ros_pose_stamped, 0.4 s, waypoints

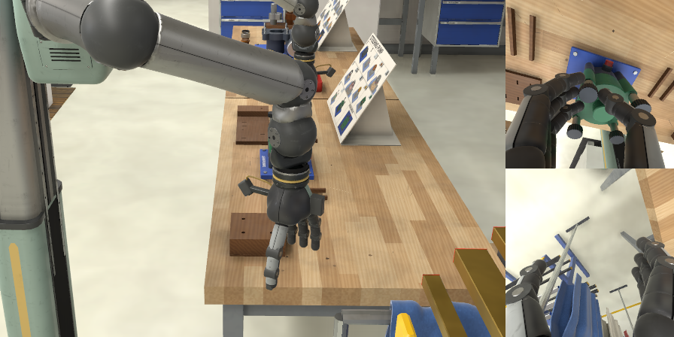R 477 -413 191, 1 2 -100, 43 90 3, 122, tips 0 -71 144, 23 69 147, 0 69 147, -23 69 147. L 551 447 152, 0 0 -100, 23 -97 0, 26, tips 0 21 145, 23 -15 145, 0 -23 148, -23 -14 146. Base. Camera 415 -1407 806, 0 91 -41, 100 1 1
right_pose: {position: {x: 0.4768, y: -0.4130, z: 0.1911}, orientation: {x: 0.220, y: 0.975, z: 0.013, w: 0.002}}
right_gripper: {position: 0.1223}
right_thumb: {thumb_x: 0.0000, thumb_y: -0.0706, thumb_z: 0.1444}
right_index: {index_x: 0.0230, index_y: 0.0686, index_z: 0.1467}
right_middle: {middle_x: 0.0000, middle_y: 0.0693, middle_z: 0.1471}
right_ring: {ring_x: -0.0230, ring_y: 0.0687, ring_z: 0.1467}
left_pose: {position: {x: 0.5512, y: 0.4466, z: 0.1524}, orientation: {x: 0.993, y: 0.117, z: -0.002, w: 0.001}}
left_gripper: {position: 0.0257}
left_thumb: {thumb_x: 0.0000, thumb_y: 0.0208, thumb_z: 0.1453}
left_index: {index_x: 0.0230, index_y: -0.0152, index_z: 0.1454}
left_middle: {middle_x: 0.0000, middle_y: -0.0226, middle_z: 0.1478}
left_ring: {ring_x: -0.0230, ring_y: -0.0140, ring_z: 0.1458}
base: {forward: 0.0000, left: 0.0000, turn_left: 0.000}

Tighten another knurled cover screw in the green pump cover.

right_pose: {position: {x: 0.4769, y: -0.4129, z: 0.1911}, orientation: {x: 0.220, y: 0.975, z: 0.013, w: 0.002}}
right_gripper: {position: 0.1224}
right_thumb: {thumb_x: 0.0000, thumb_y: -0.0705, thumb_z: 0.1445}
right_index: {index_x: 0.0230, index_y: 0.0694, index_z: 0.1471}
right_middle: {middle_x: 0.0000, middle_y: 0.0693, middle_z: 0.1470}
right_ring: {ring_x: -0.0230, ring_y: 0.0686, ring_z: 0.1468}
left_pose: {position: {x: 0.5514, y: 0.4481, z: 0.1512}, orientation: {x: 0.850, y: 0.526, z: 0.000, w: -0.001}}
left_gripper: {position: 0.0399}
left_thumb: {thumb_x: 0.0000, thumb_y: 0.0280, thumb_z: 0.1452}
left_index: {index_x: 0.0230, index_y: -0.0249, index_z: 0.1464}
left_middle: {middle_x: 0.0000, middle_y: -0.0298, middle_z: 0.1468}
left_ring: {ring_x: -0.0230, ring_y: -0.0250, ring_z: 0.1468}
base: {forward: 0.0000, left: -0.0001, turn_left: 0.000}
